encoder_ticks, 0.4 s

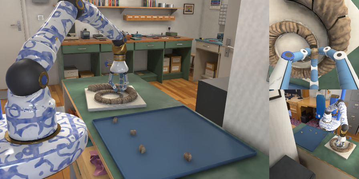R joints -54 47 -21 77 18 58 33, 490 389 48, 0 -1 -100, 100 -6 0, 19, tips 0 -17 146, 17 9 147, -14 8 146. Torso joints 530. Base. Camera 78 -716 441, 39 86 -32, 91 -41 2
1436,2583,1815,2924,2252,2711,2427,19,0,-17,146,17,9,147,-14,8,146,530,0,0,2048

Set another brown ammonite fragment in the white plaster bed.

1438,2588,1817,2932,2255,2697,2425,4,0,-11,144,10,3,143,-11,7,145,530,0,0,2048
